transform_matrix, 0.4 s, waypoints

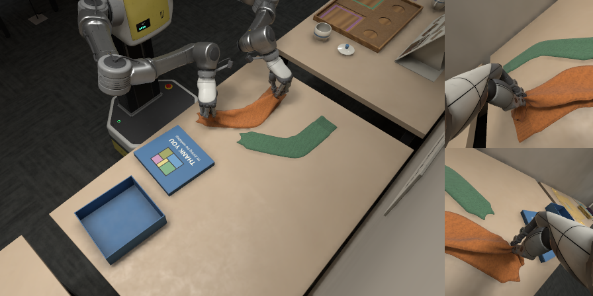R 613 -132 59, 0 0 -100, 67 -75 0, 0, tips 17 43 135, 27 54 136, 2 53 135, -11 50 131. L 728 133 57, 1 0 -100, -100 -3 -1, 0, tips 17 -42 135, 26 -56 136, 9 -56 136, -11 -51 132. Base. Camera 1262 -788 1144, -38 43 -82, 73 68 1
right matrix: 0.745 0.667 0.005 0.613 0.667 -0.745 0.001 -0.132 0.004 0.003 -1.000 0.059; gripper: 0.000; thumb: 0.017 0.043 0.135; index: 0.027 0.054 0.136; middle: 0.002 0.053 0.135; ring: -0.011 0.050 0.131
left matrix: 0.030 -1.000 0.009 0.728 -1.000 -0.030 -0.002 0.133 0.003 -0.009 -1.000 0.057; gripper: 0.000; thumb: 0.017 -0.042 0.135; index: 0.026 -0.056 0.136; middle: 0.009 -0.056 0.136; ring: -0.011 -0.051 0.132
base: 0.000 0.000 0.000

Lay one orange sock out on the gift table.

right matrix: 0.745 0.667 0.000 0.591 0.667 -0.745 0.001 -0.121 0.000 -0.001 -1.000 0.037; thumb: 0.022 0.080 0.116; index: 0.019 0.031 0.125; middle: 0.006 0.043 0.130; ring: -0.011 0.052 0.131
left matrix: 0.029 -1.000 0.003 0.706 -1.000 -0.029 -0.002 0.142 0.002 -0.003 -1.000 0.037; thumb: 0.022 -0.082 0.115; index: 0.019 -0.032 0.125; middle: 0.006 -0.043 0.130
